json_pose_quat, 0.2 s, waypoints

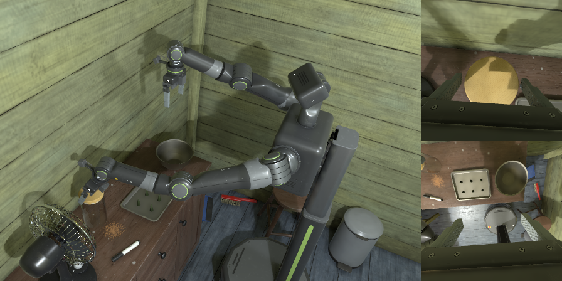R 597 94 508, 0 0 -100, 0 -100 0, 110. L 777 460 183, 47 0 -89, 0 -100 0, 110. Camera 17 1193 1287, 26 -73 -62, -91 -41 9
{"right": {"position": [0.597, 0.094, 0.508], "rotation": [0.001, 1.000, 0.000, -0.002], "gripper": 0.110}, "left": {"position": [0.777, 0.460, 0.183], "rotation": [0.001, 0.971, 0.001, 0.240], "gripper": 0.110}}

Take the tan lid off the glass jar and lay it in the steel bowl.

{"left": {"position": [0.778, 0.460, 0.183], "rotation": [0.001, 0.971, 0.000, 0.239], "gripper": 0.070}}
